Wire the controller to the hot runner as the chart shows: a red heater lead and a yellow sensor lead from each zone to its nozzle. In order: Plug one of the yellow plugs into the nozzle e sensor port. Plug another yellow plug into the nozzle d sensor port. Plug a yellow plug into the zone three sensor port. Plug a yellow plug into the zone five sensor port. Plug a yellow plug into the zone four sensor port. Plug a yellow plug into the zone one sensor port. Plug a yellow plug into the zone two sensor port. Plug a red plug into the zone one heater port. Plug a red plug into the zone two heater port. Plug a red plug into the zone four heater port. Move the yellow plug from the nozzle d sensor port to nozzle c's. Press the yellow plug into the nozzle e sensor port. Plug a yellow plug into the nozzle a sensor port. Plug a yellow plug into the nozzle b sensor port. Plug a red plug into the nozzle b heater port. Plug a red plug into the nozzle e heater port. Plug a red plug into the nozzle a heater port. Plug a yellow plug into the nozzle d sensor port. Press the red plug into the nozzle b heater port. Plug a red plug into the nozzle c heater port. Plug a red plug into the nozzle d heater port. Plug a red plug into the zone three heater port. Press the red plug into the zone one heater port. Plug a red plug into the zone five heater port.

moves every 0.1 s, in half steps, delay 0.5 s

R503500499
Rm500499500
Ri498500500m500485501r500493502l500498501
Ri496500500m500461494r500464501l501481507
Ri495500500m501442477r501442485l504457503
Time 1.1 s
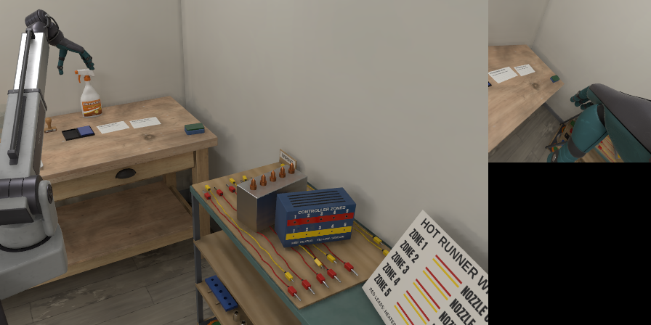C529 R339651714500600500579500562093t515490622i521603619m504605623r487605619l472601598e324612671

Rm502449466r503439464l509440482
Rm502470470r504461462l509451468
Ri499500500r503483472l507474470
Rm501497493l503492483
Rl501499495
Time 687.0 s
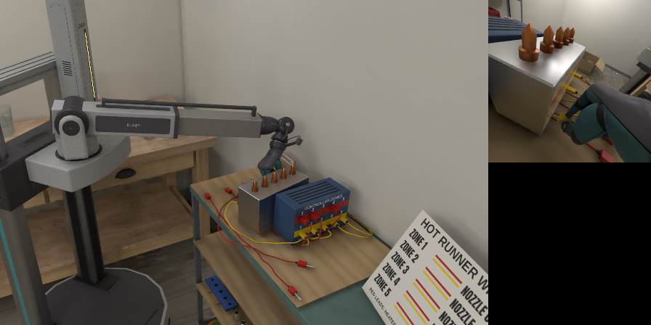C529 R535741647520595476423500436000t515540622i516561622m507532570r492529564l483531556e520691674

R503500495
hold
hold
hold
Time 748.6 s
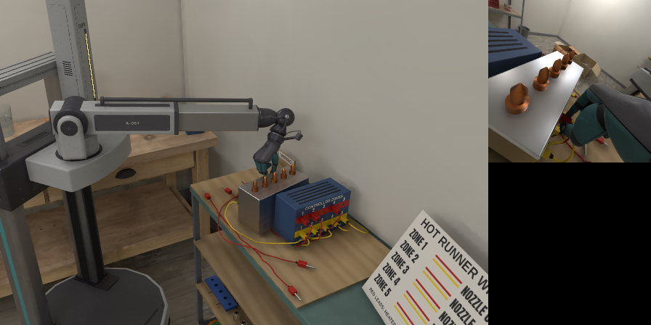C529 R528728637510599487425498434000t517537622i516561622m507532570r492529564l483531556e517678660

R498496499t499500500i499500500r500500501
Rt500500499i500501500r499500500
Rt500500499i500501500r500500499
Rt500500499r500500499
Ri500501500
Rt500496500i500505500m500500501r500500501l500500501
Rt499492500i500509501m500500506r499501506l499500502
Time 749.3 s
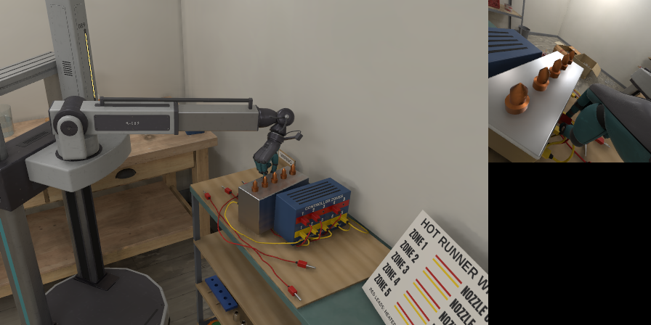C529 R528728637510599487425498433000t517535623i516562622m507532570r492529565l483531556e517678661

R498496499t499492500m500502511l499500508
R495482504498496496500t499495500m500501508l500499508
R492468509494490491500i499501500r500502508l500501509
R485474512494482491500t499500500i499499500m499501503r500501503l500500505
R480486515497474493500i499498500m499501503r500501503
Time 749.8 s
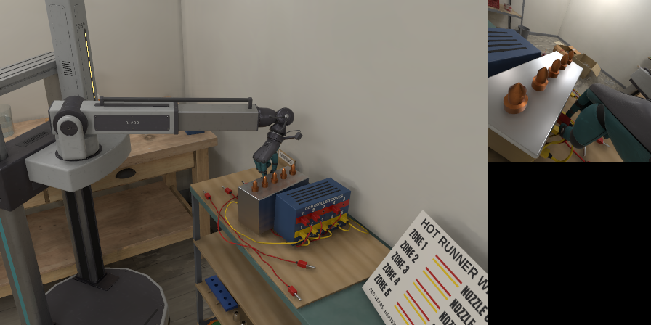C529 R528727637510599487425498433000t517533622i516565622m507532570r492529565l483531556e517678661

R477496513499470497500i500497500m500501503r500501503l500501502
R473500511500466500500i500497500m500501503l500502504
R472504510501466503500m500501503l500501502
R473506508501466503500m500501503l500501502
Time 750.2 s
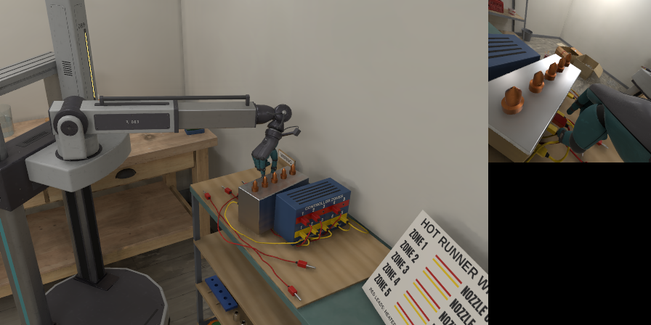C529 R527724638513598485428499431012t516526622i516573623m507533580r492530573l482530564e514675663

R476506508502466501500m500501502
R478506507502464501500m500502502
R481508507501466503500
R482510505502466504500
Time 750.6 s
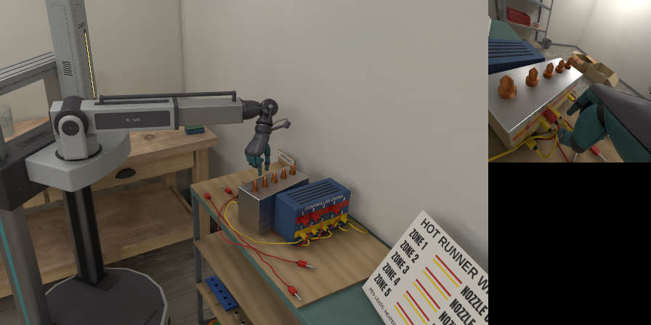C529 R522722642519597488445500416011t515526622i515570623m507534583r492531577l482532569e501673667

R485512504502466504500
R486512503501466503500
R488514504502466501500
R488516504502464501500
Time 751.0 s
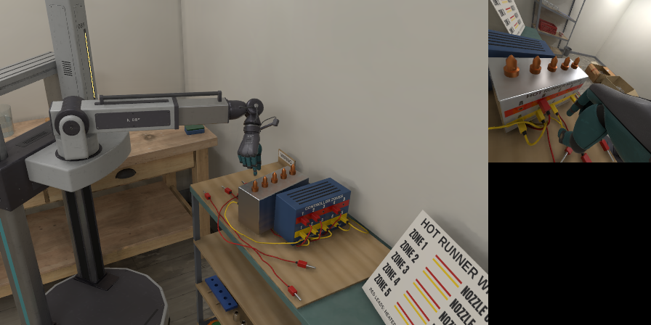C529 R517723644520598493466500406011t515526622i515569623m506535586r492532578l482532570e488674669

R486516503501466503500
R484518502501466503500
R486520500502464501500
R488520499502466501500
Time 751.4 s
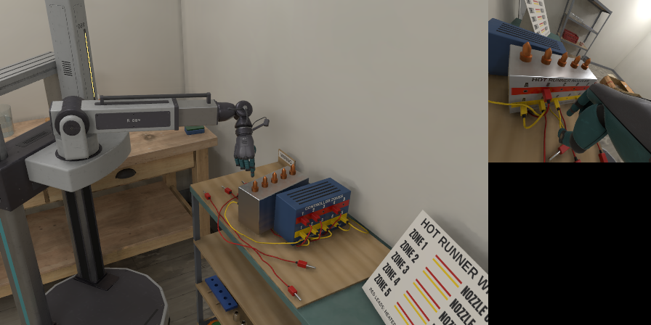C529 R513726646518598499495500400012t515526622i515569623m506537587r492532578l482532570e478676668

R487522498501466503500
R485526497501466503500
R485528497502466501500
R483530496502466501500
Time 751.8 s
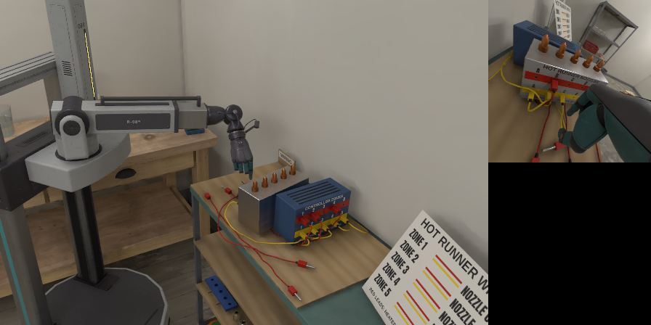C529 R510730647516599504522501402012t515526622i515569623m506537587r492532578l482532570e469679665

R483534496501466503500
R485534494501466503500
R487528494502474501500
R491520496502482501500
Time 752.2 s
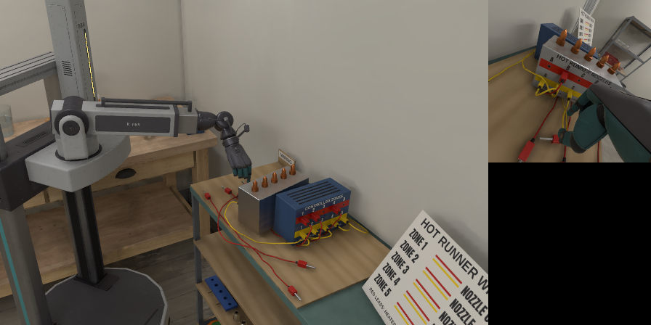C529 R507735648512599508547502412012t515526622i515569623m506537587r492532578l482532570e460683661

R497510498
hold
hold
hold
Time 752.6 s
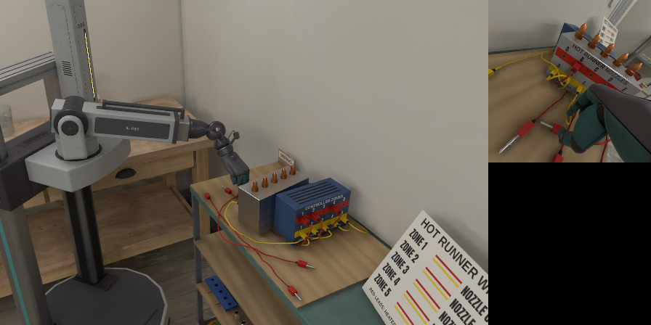C529 R504742648508599511566503425012t515526622i515569623m506537587r492532578l482532570e454688655

hold
hold
R499500497500498500500
hold
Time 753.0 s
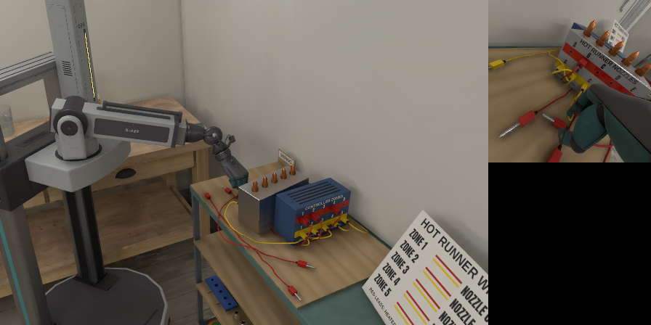C529 R502745647506599512574504433012t515526622i515569623m506537587r492532578l482532570e452690653

R502502497
R502510497501498498500
R499516497
R498518496499498497500
R499520497499496497500
R501520498
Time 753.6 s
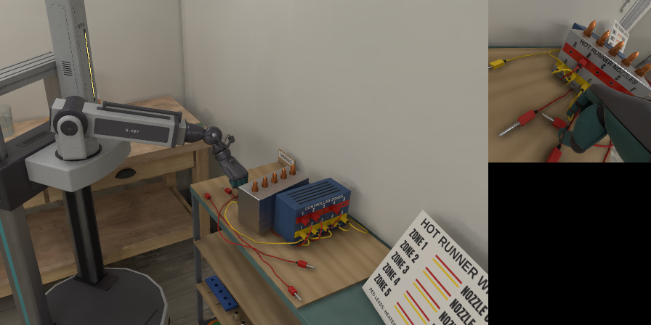C529 R502745647506599512574503433012t515526622i515569623m506537587r492532578l482532570e451690653

R501518498
R501510498
Ri500499500
R499502497
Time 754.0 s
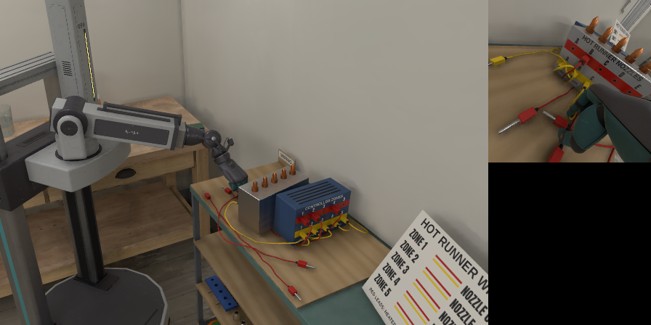C529 R502749647508599512576502435012t515526622i515569623m506537587r492532578l482532570e451692652

hold
Ri500498500
Rt500502500i500495500
Rt500505500i501493499
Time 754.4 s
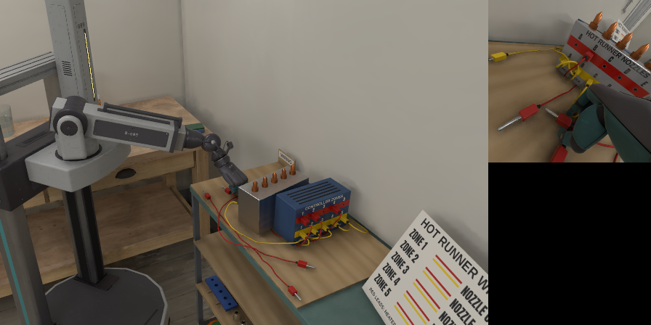C529 R502751647508599512576502435012t515526622i515569623m506537587r492532578l482532570e450695652

hold
Rt500505500i500497500
Rt500504500i500503500
Rt500504500
Rt500504500
Rt500504500
Rt500504500
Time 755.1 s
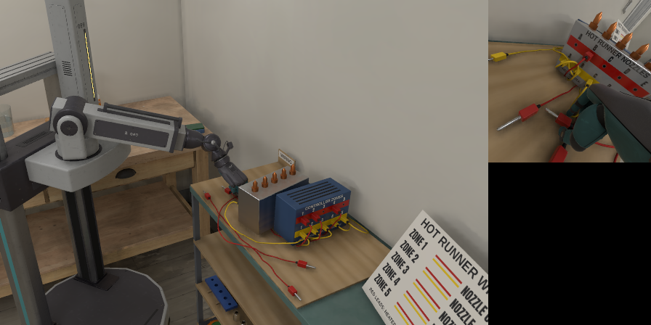C529 R502751647508599512576501435008t515529622i515568623m506537587r492532578l482532570e450695652

Rt500504500
Rt500504500
Rt500504500
Rt501508496i501489498m500499499r500499499
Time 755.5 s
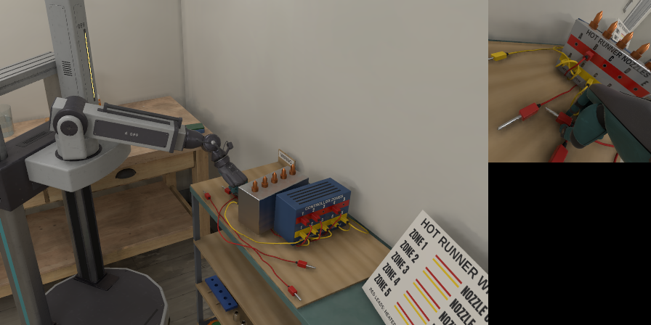C529 R502752647508599512576502435003t515534622i515567623m506537587r492532578l482532570e450696652

Rt503524487i504471491m500498496r500499496l501499497
Rt506537475i508457481l501499496
Rt506540473i509456478m500498496r500499496l502499496
Rm500498496r500499496l502500496
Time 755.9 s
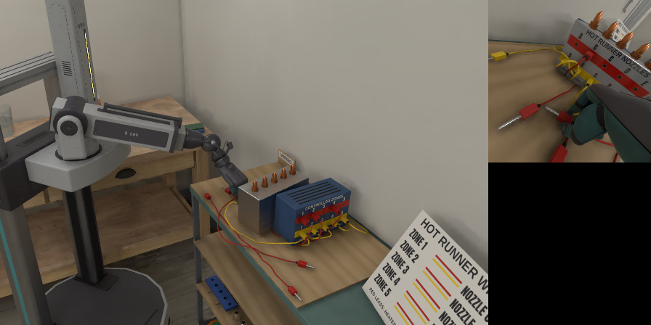C529 R502752647508599512576502435000t515538622i515568623m506537587r492532578l482532570e450695652

Rm500498496r500499496l501500496
Rm500498496r500499496l501499496
Ri509456478m500498496r500499496l501499496
Rm500498496r500499496l501500496
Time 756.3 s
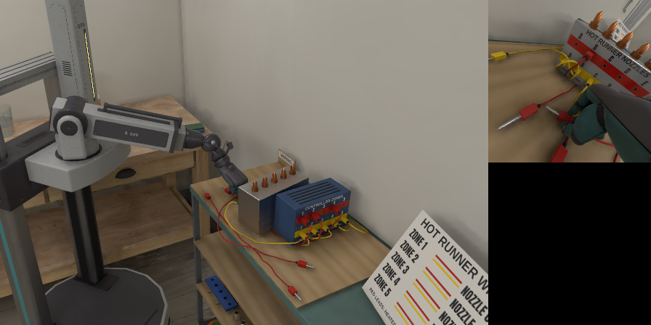C529 R502752647508599512576502435000t516540621i515565622m506536586r492531577l482532569e450695652

Rm501499496r500499496l500500497
Rm501499496r500499496l500500498
Rm501499496r500500496l500500498
hold
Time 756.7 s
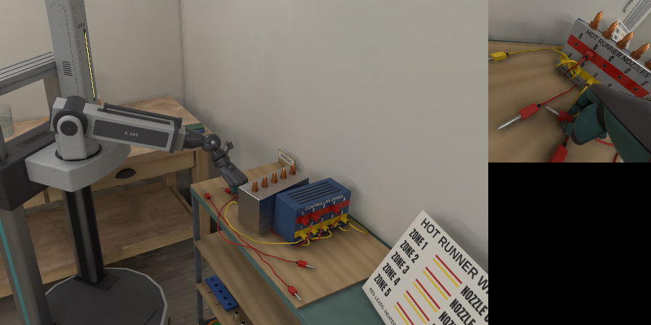C529 R502752647508599512576502435000t516541621i515565623m506535583r492530572l483531563e450695652

Rm500499496r500500497
hold
Rm500499496r500500497
Rm500499496
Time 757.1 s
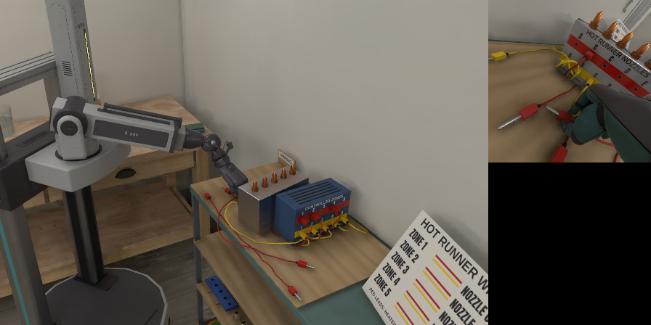C529 R502752647508599512576502435000t516541621i515565623m507535580r492528567l484530558e450695652

hold
Rm500499496
hold
hold
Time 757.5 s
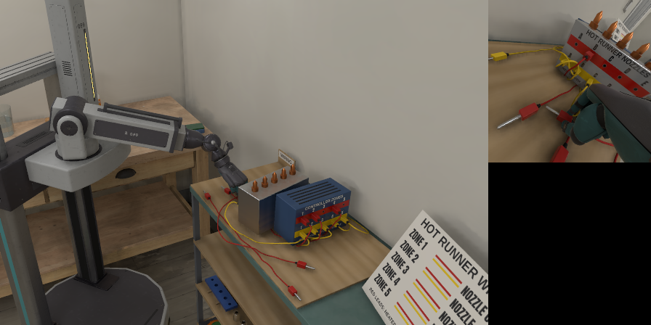C529 R502752647508599512576502435000t515541621i515565623m507534577r492528565l483531556e450695652

R501498498500502500500
R499486497500508500500
R499474494498514499500
R497464491498522499500
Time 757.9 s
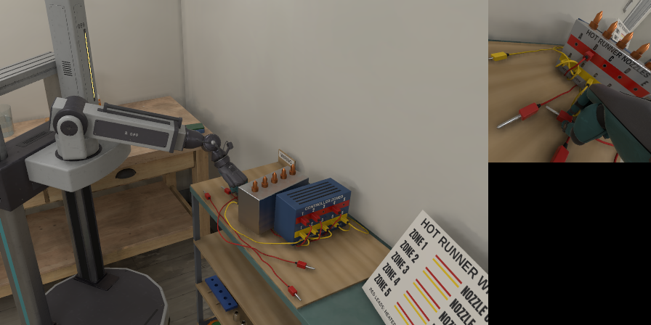C529 R502752647508599512576502435000t515541621i515565623m507533572r492528564l483531556e450695652

R498458489499528497500
R498456489499532497500
R497460486500536500500
R498466484499536502500
